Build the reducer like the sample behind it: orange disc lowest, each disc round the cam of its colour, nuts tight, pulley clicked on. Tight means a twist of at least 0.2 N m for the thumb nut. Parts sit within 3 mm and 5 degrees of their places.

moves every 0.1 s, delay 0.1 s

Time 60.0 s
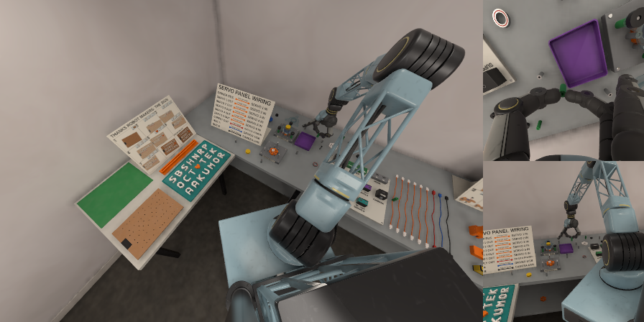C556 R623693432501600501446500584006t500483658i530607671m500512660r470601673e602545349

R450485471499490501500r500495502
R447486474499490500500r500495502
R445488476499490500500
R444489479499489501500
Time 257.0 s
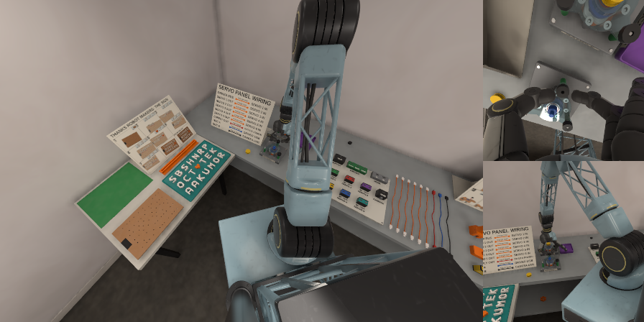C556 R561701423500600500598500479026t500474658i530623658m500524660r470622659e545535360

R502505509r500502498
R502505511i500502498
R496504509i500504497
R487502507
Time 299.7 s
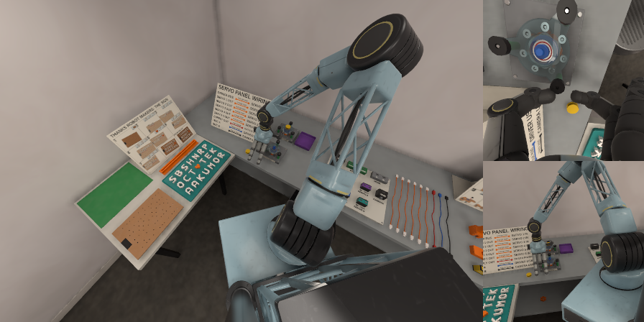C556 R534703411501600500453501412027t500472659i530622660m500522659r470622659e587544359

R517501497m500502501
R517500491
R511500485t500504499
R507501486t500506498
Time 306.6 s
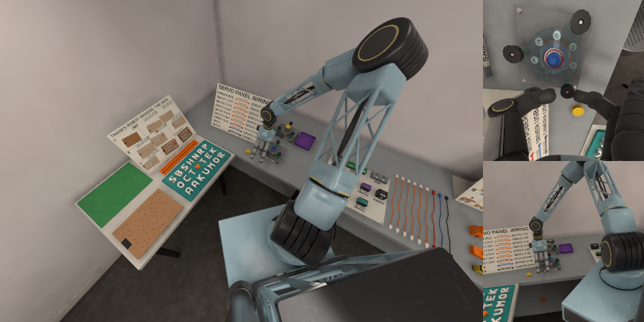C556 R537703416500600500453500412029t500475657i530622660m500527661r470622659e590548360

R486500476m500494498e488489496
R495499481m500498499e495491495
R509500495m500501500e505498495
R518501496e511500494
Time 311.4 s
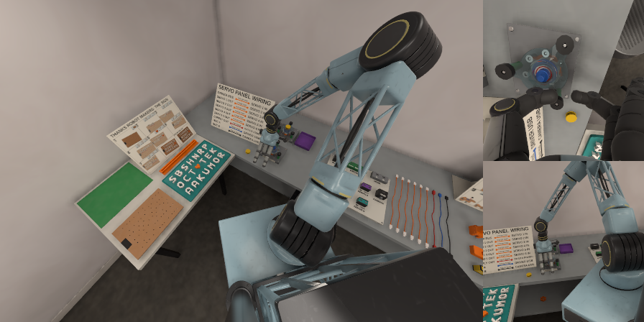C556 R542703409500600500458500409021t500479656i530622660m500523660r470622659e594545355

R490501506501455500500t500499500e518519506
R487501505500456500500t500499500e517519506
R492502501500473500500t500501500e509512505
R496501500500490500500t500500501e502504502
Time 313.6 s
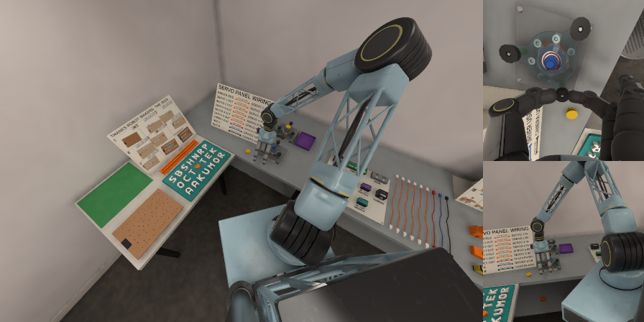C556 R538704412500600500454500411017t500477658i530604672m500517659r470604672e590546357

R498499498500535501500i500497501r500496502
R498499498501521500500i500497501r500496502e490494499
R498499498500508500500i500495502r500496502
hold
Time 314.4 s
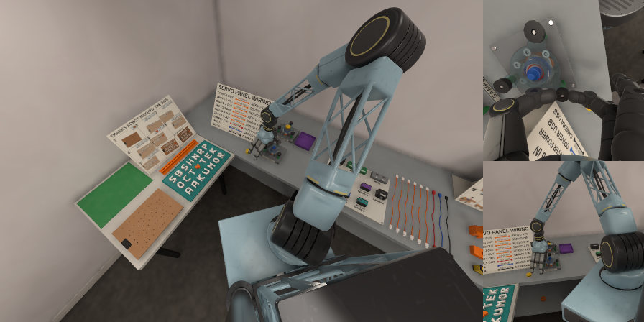C556 R538704412500600500417500444017t500476658i530596676m500517659r470597676e583542358

Rm500501500
R499500498t500500499
Rm500501499
Rt500499499m500503499
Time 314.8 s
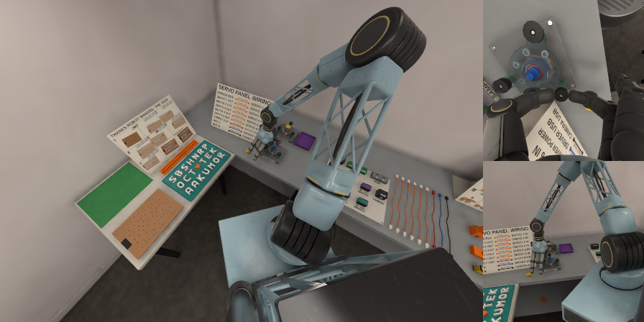C556 R537704412500600500417500444022t500473658i530597676m500518660r470598676e583542358

Rt500499500m500503500
hold
Rt500499499
Rt500500499
hold
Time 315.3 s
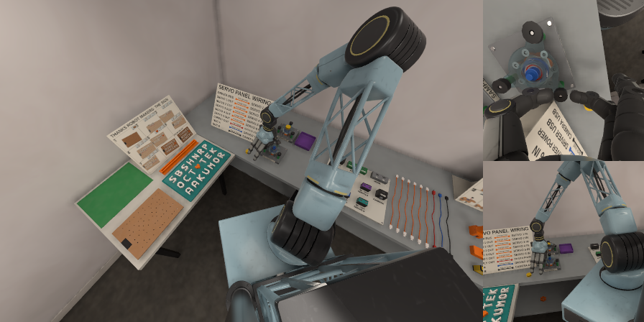C556 R537704411500600500417500444027t500471657i530597676m500521660r470598676e583542358

R500500500500497500500
R501500500500480500500
R501500500500462500500t500501500
R501500501500455500500
R501500501500455500500
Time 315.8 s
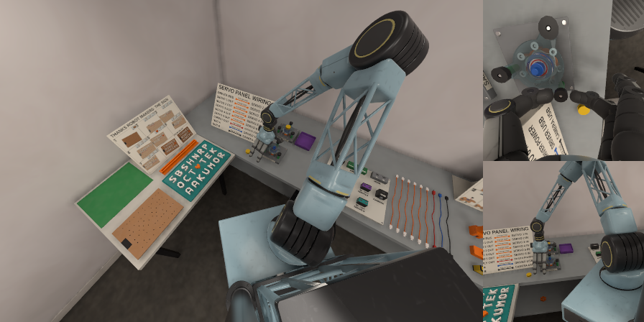C556 R538704411500600500444500417026t500471657i530597676m500521660r470598676e590546358

R501500501500455500500i500503498m500501500r500503498
R502500500500455500500t500502500i500515491m500502500r500513492
R502500501501461500500i500517490r500515491e519513499
R500500500501479500500i500519488r500516489
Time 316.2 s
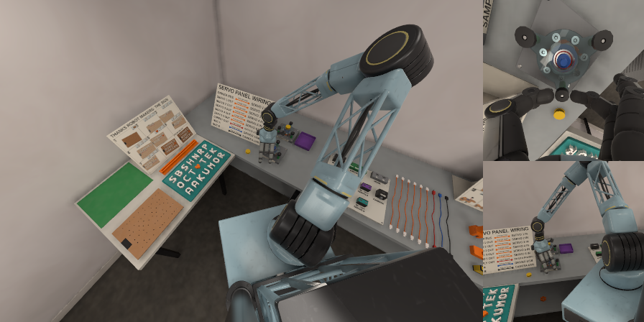C556 R538704412499600500510500400026t500473657i530606671m500522660r470605671e599552357

R499500500500494500500t500501501i500513490r500514489
R499500500i500509493r500511492
hold
Rt500503500i500505495m500498500r500504497
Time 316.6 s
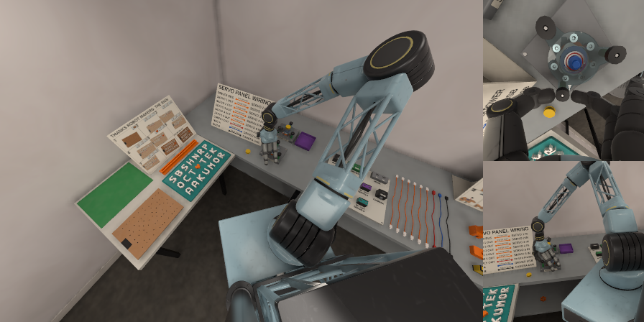C556 R538704412499600500521500402026t500474658i530620661m500523660r470622659e600552357

Rt500505500m500496501
Rt500501500m500496501r500501499
Rm500495500
R500500499500505500500t500505497i500504497m500493496r500499501
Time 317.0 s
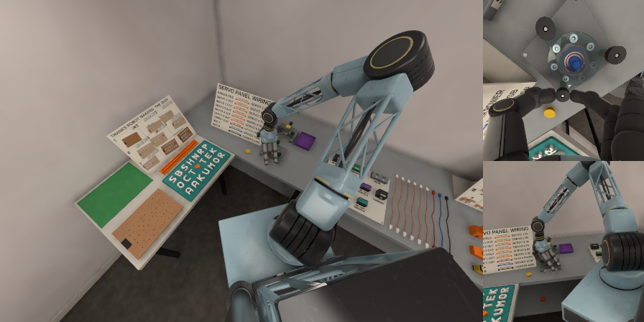C556 R538704412499600500521500402022t500475658i530620661m500520661r470624658e600552357

R500500497500519500500t500513494i500501499m500483490r500497502
R499500496500531500500t500519490i500497503m500474483r500494505e486489499
R499499497500537500500t500520489i500492506m500474483r500492506e483487499
R498499497500540500500t500521489i500492506m500474484r500492506
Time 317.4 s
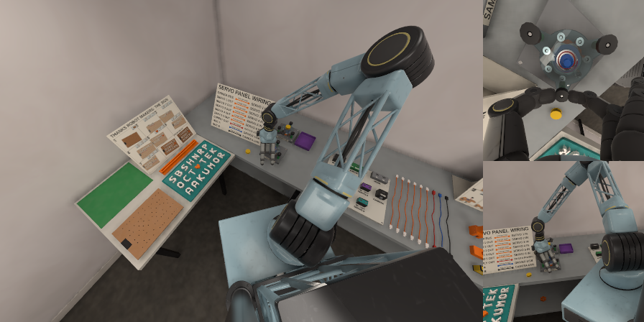C556 R538704411500600500488500401017t500475658i530619662m500516658r470619662e595548357

R498499498500542500500i500492506m500475484r500492506
R498499498500542500500i500492505r500492505e479487500
R498499498500540500500i500492505r500492505
R498499498500534500500i500492505r500492505
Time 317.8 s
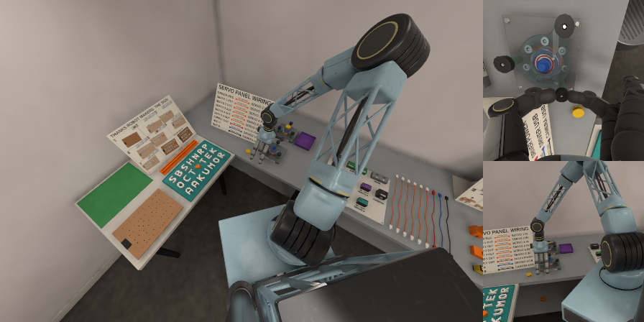C556 R538704411500600500433500426017t500476658i530608669m500516659r470608669e585543358

R498499498500519500500i500492504r500492505
hold
hold
Rt500514493i500499501m500483491r500499500
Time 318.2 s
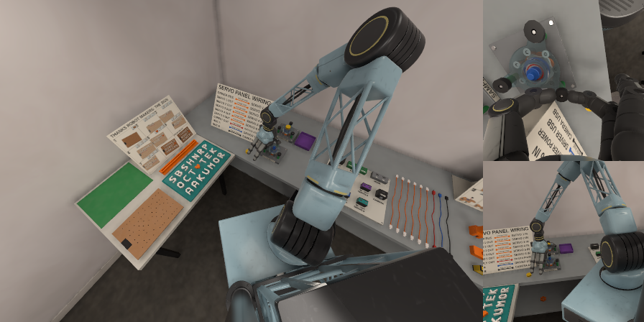C556 R537704412500600500418500443017t500476658i530599674m500516659r470600675e583542358

Rt500503498i500501500m500495498r500502499
Rt500499500i500502499m500499500
Rm500500499
Rm500501500
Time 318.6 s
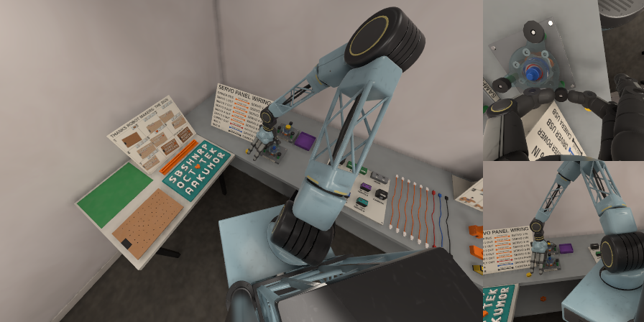C556 R537704412500600500418500443021t500473659i530601674m500517659r470602674e583542358

Rt500500499
Rt500498499m500503500
Rm500503499
hold
Rm500501500
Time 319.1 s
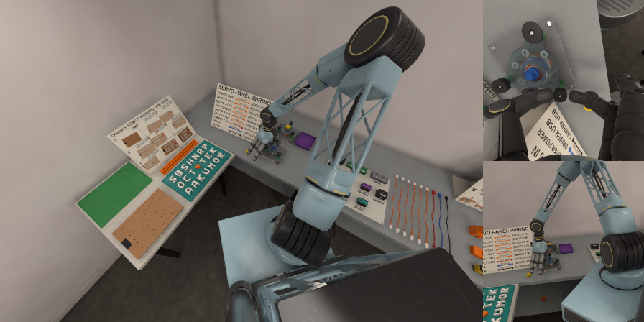C556 R537704411500600500417500444027t500470658i530601673m500520658r470602674e583542358

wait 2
R501500500501498500500
R503499499500491500500t500501500
R506499498500483500500
R508499498500478500500t500502500i500511494m500502501r500510493
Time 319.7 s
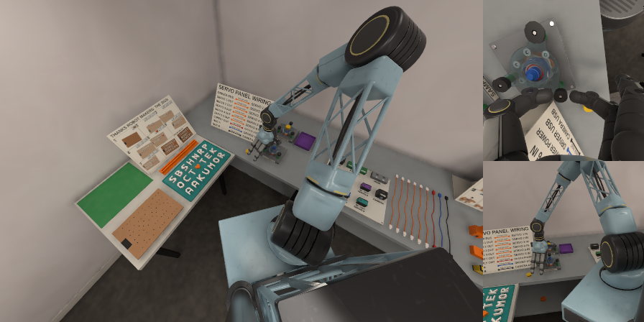C556 R538704411500600500421500439027t500470658i530601673m500520659r470602674e584542357

R508499497500476500500t500503500i500516490m500503501r500516489
R508499497500478500500t500503500i500515490r500517488
R507500500500483500500i500510492r500513490e516507497
R509500509500491500500i500508493r500508494
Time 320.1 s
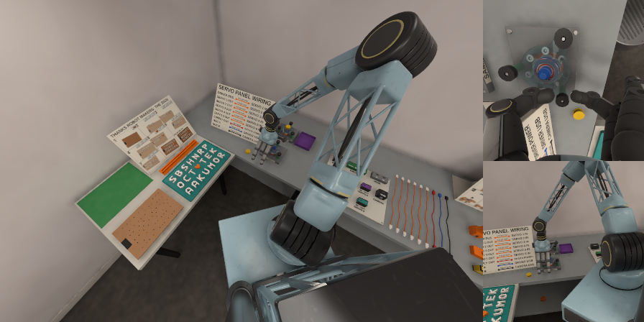C556 R541703410500600500446500416026t500473658i530615665m500523660r470616664e590544356

R506500514i500506495r500505496
R497500506
R487500499i500502498
R482500502
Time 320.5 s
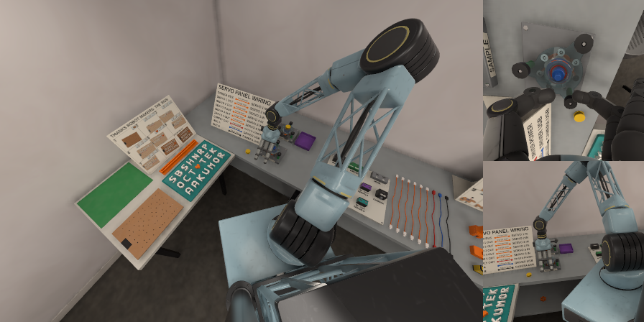C556 R542703413499600500453500412028t500474658i530624657m500525660r470625657e593546357

R484500509
R490500514i500504497m500497499
R492500510500500500500i500503497
R488500490m500494498
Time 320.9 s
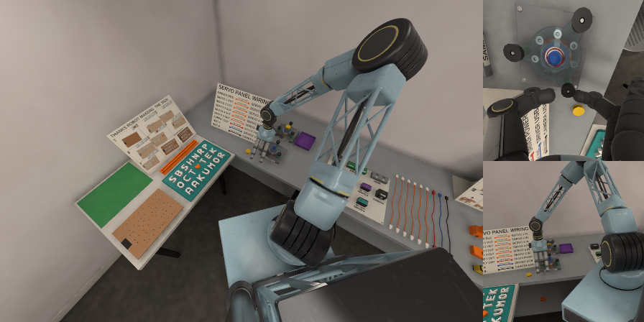C556 R537703416500600500453500412030t500474658i530623659m500528661r470625657e590548360

R487500475
R497499484m500499500
R511500497m500501501
R517501496t500505498
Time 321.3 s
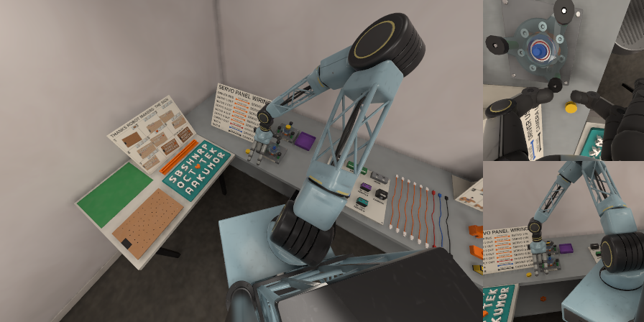C556 R534703411500600501454500411028t500471659i530624657m500522660r470624657e588545358

R517500490e512498491
R511500484t500505498e508495491
R509501487t500506498e505496494
R511501508t500508498e508505500
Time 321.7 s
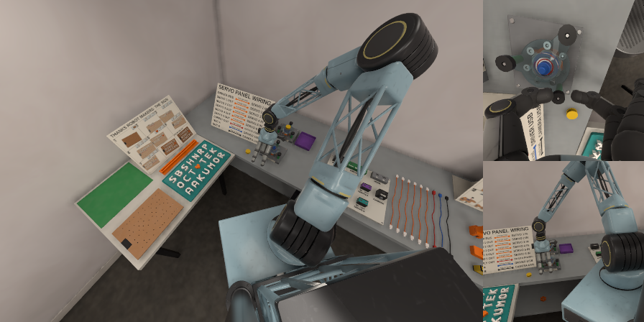C556 R540703408500600500454500411030t500470659i530624657m500523660r470624657e591543355

R512501523t500507498e510512504
R503501516t500502500e503508505
R490500503t500499500e494501505
R483499502t500498500m500498499e490500507
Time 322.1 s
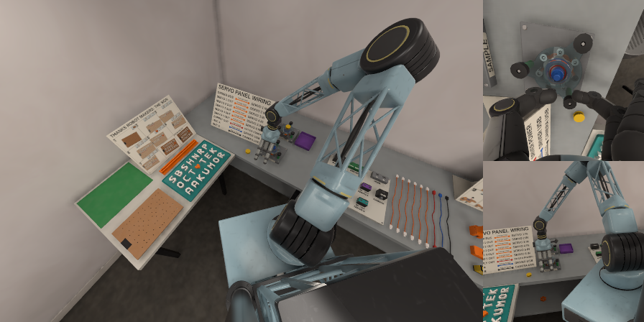C556 R542703413499600500453500411025t500477658i530624657m500525661r470624657e593546357

R484500508t500498500e491503508
R489500514
R491500510m500495498
R488500490
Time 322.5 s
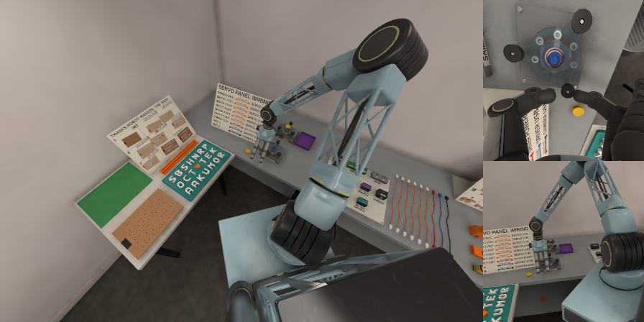C556 R537703416500600500453500412029t500475658i530624657m500527661r470624657e590548360

R487499475m500495498
R497499484m500499500
R511500496m500501500
R518501496t500505498m500501501
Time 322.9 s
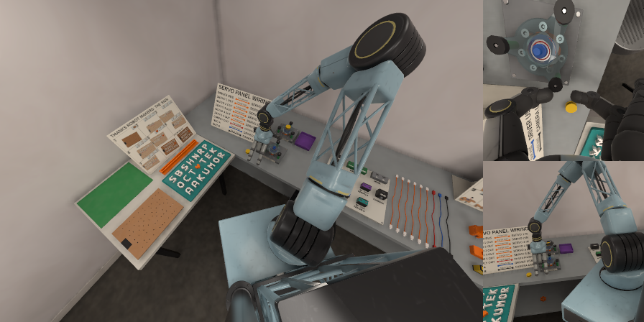C556 R534703411500600501454501411028t500471659i530624657m500522659r470624657e589545358

R517501490t500505498
R511501484t500506498
R507501485
R506501498t500508497
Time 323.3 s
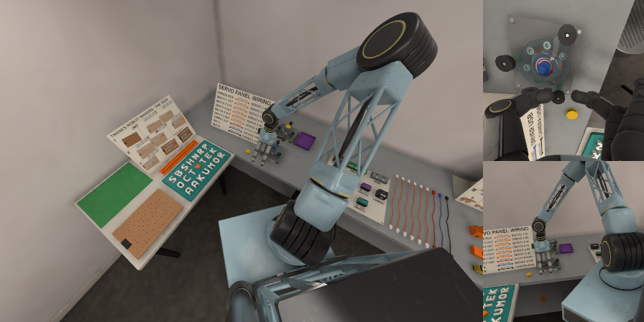C556 R540703408500600500453500412030t500470659i530624657m500523660r470624657e591543354

R506501510500494500500t500508497
R501501512500477500500e516514504
R495501507500461499500t500501500e519518505
R490500505500455500500t500498501
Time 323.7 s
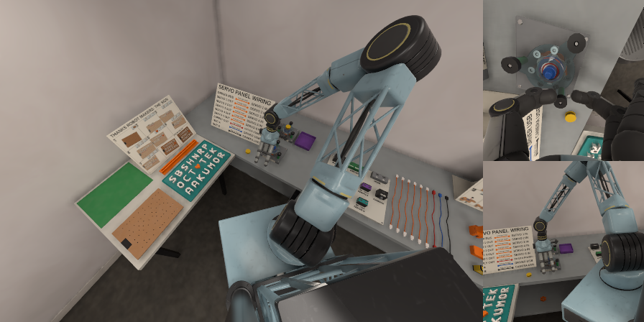C556 R542703410500600500475500403022t500478656i530624657m500523660r470624657e597548356

R489501504500460500500t500498501
R493501501500477500500
hold
hold
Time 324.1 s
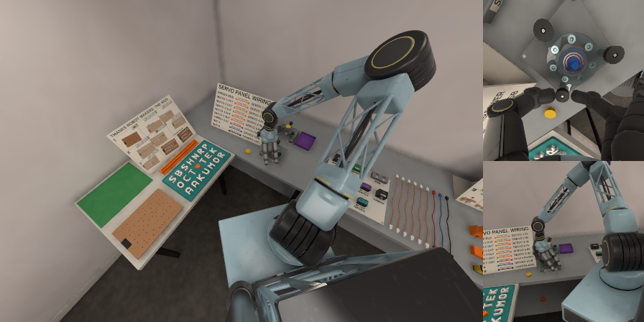C556 R538703412499600500521500402026t500474658i530624657m500523660r470624657e600552357

hold
R500500500t500501500m500497500
Rm500495500
Rm500495500
Rm500495500
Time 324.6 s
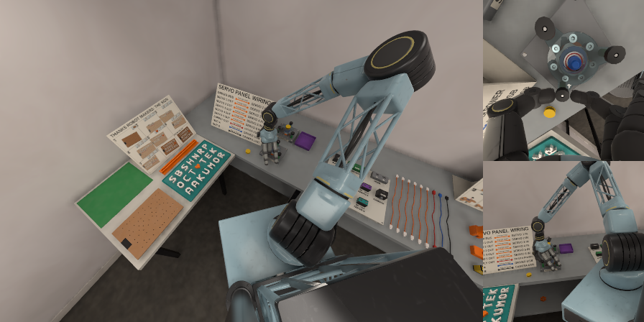C556 R538703412499600500521500402022t500474658i530624657m500520660r470624657e600552357

Rt500502499m500498499
Rt500509496i500496504m500487493r500498502
Rt500516491i500493506m500477485r500494505
Rt500519489i500493506m500472481r500491508
R500500499500504500500t500518490i500492506m500473482r500492507
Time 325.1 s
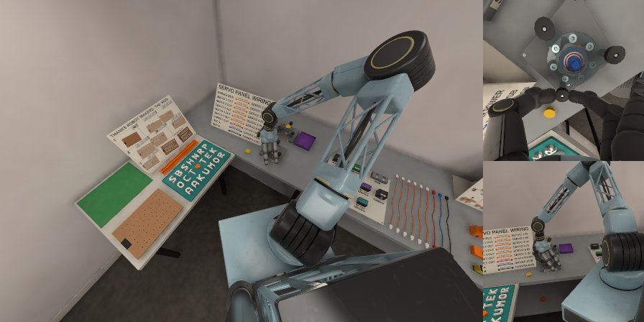C556 R538703412499600500521500402018t500476657i530619661m500517659r470620661e600552357

R500499496500518500500t500519490i500492506m500472482r500492506
R499499494500532500500i500492506m500472483r500493505
R498499495500538500500i500492505m500473483r500495503e482486500
R498499495500540500500i500492505e482487500
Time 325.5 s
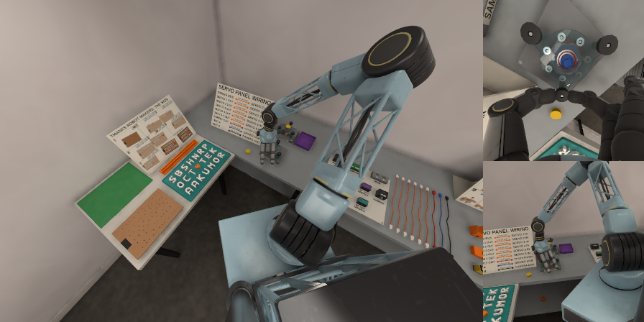C556 R538703411500600500488500401017t500476657i530610668m500516659r470608670e595548357

R497500496500542500500
R497500497500542500500i500494503r500504498
R497500497500541500500
R499499496500535500500i500496502
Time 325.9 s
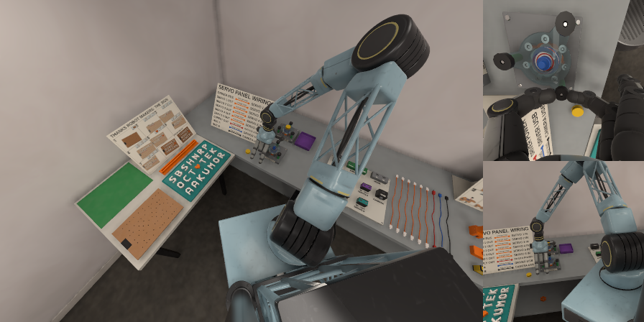C556 R537704412500600500434500425017t500475658i530602673m500515659r470605672e585543358

R498499496500520500500i500495502
Rr500499500
hold
R499500495i500498501r500497501
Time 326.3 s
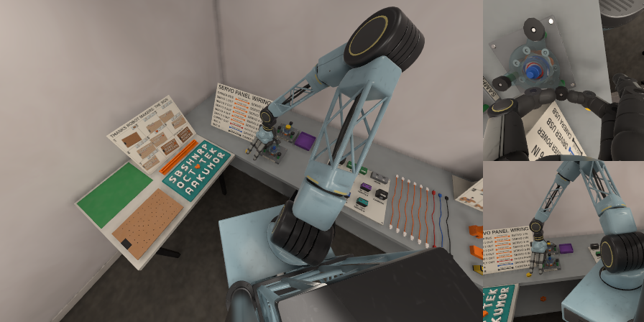C556 R537704412500600500418500443017t500475658i530596675m500516659r470606671e582542358

Rt500514493m500482489
Rt500503499i500501500m500495498r500501500
Rt500499500m500499500
Rm500501500
Rt500501499
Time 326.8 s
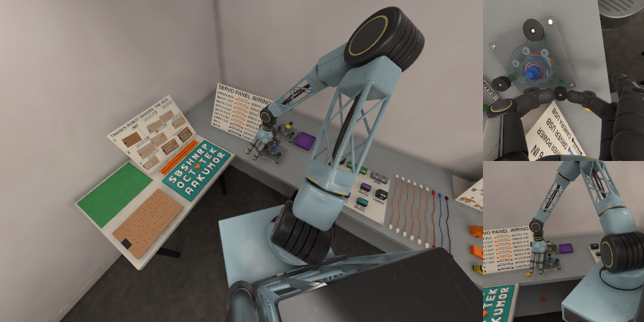C556 R537704412500600500418500443021t500472659i530597676m500516659r470607671e582542358

Rt500501499m500501500
Rt500499499m500504500
Rt500495499i500511494m500510500r500507495
Rt500494499i500517490m500511500r500509493
Ri500516490r500510493
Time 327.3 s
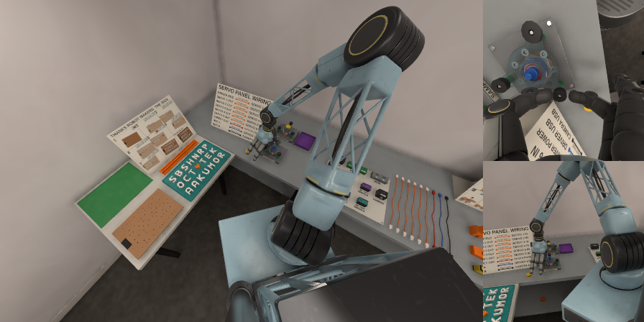C556 R537704411500600500417500444031t500468658i530603673m500523659r470610669e582542358

Rt500499500i500515489r500511491
Rt500502501i500512491r500509492
Rt500503501i500509493r500505496
Rt500503500r500503497
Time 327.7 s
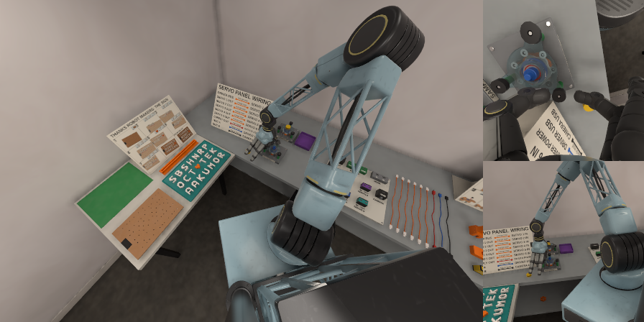C556 R537704411500600500417500444039t500466658i530622660m500528660r470619662e582542358

Rr500503497
Rr500505496
R500497500500501500500t500502500r500507494
R499490500
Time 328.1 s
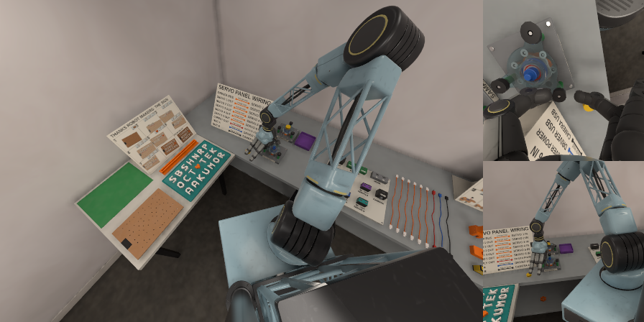C556 R537704411500600500417500444037t500468658i530624657m500528660r470619662e582541358

R496485500500505500500i500500499
R489485501501516500500
R481489503501525501500i500502498e481491498
R477495504500530501500
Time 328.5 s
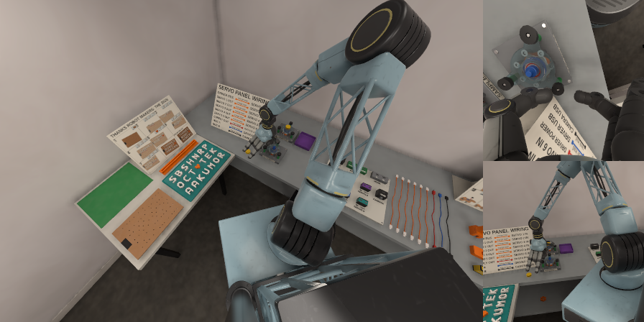C556 R533698412500600501409500458035t500470658i530621661m500528660r470625657e577537355

R477499505499533500500
R476502505500534500500
R475504504500534500500
R476506503500533501500
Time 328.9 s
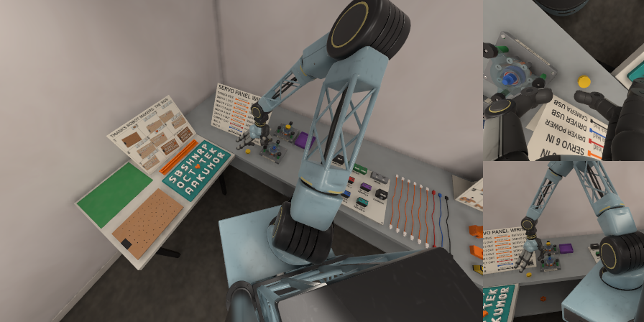C556 R523698413500600500400500508035t500470658i530623658m500528660r470625657e563535358

R476510504500532501500
R477515504500531500500
R481518503500526500500
R489519502501515500500
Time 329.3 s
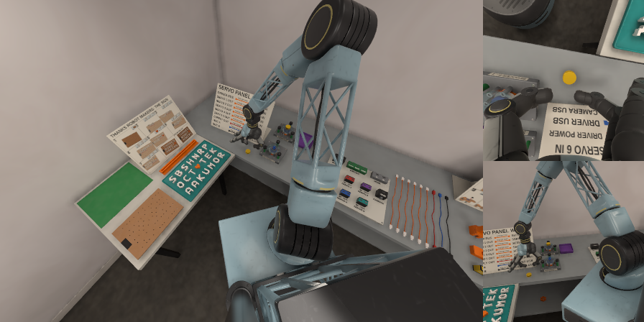C556 R513703415500600499416501554035t500470658i530623658m500528660r470625657e549538363

R497515501501505500500
R500508500
hold
R500500499
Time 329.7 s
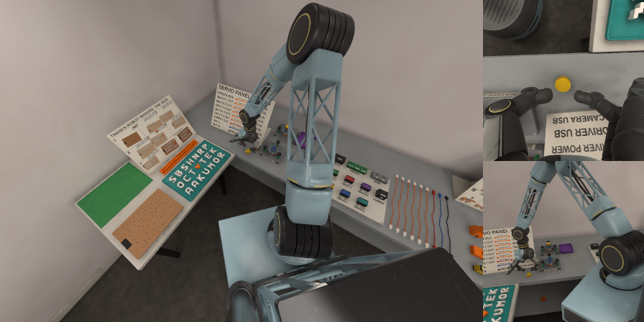C556 R511709415500600500421500561035t500470658i530623658m500528660r470625657e546540365

hold
hold
R500506500
R500513500
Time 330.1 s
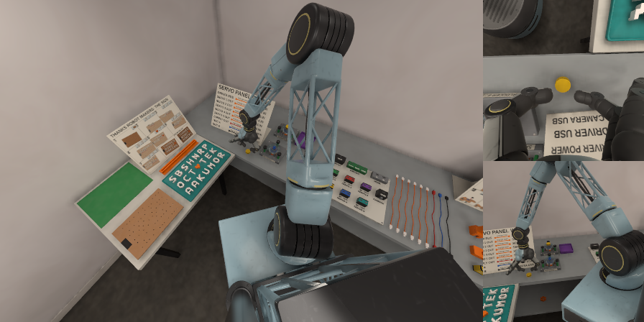C556 R511709415500600500421500561035t500470658i530623658m500528660r470625657e546541366

R500516500
R499514500
R500510499e502508507
R501506500e503505504
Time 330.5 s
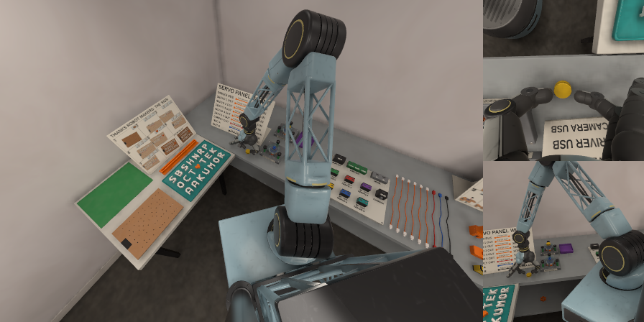C556 R511715415500600500421500561035t500470658i530623658m500528660r470625657e545545370

R501503500e501502502
Re500501501
hold
hold
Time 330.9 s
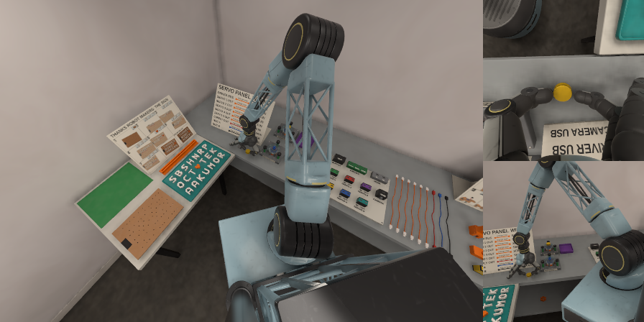C556 R511717415500600500421500561035t500470658i530623658m500528660r470625657e545546370

Rt500503500i500501499m500497501
Rt500507500m500494501
Rt500510500m500491500
Rt500499500i500502498m500499500
Rt500499499i500501499m500497498r500498501
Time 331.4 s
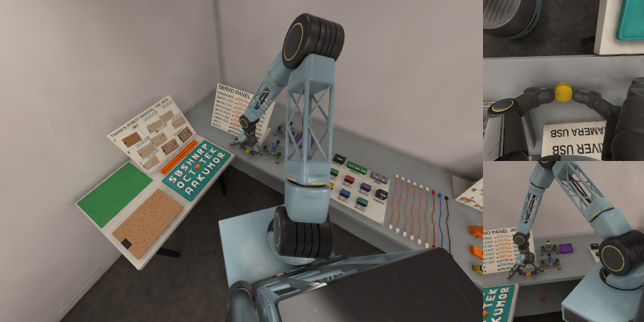C556 R511717415500600500421500561026t500475659i530622659m500525661r470625657e545546370

Rt500500498i500498502m500495497r500495504
R500495500t500503499i500496503m500495498r500493506
R500484499t500503499i500495504r500492506
R505475499500499500500m500496499r500492506
